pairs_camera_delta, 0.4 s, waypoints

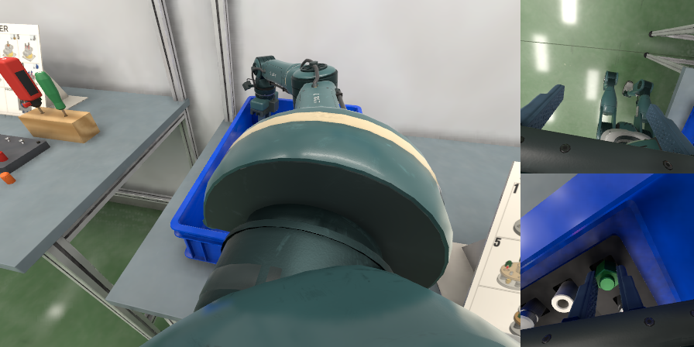R 15 -165 831, 0 74 67, 51 -57 64, 26. L -376 180 -98, 0 74 67, 31 -64 71, 110. Base. Head -72 42. Camera 475, 0 -74 -67

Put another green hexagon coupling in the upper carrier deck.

R: position x=+26 y=-38 z=-54 rotation rx=+0.1 ry=+4.2 rz=+3.8 grip=-26 | L: position x=+0 y=+0 z=+0 | base forward=+0 left=+0 turn_left=+0.0 | head pan=+0.1 tilt=+0.0
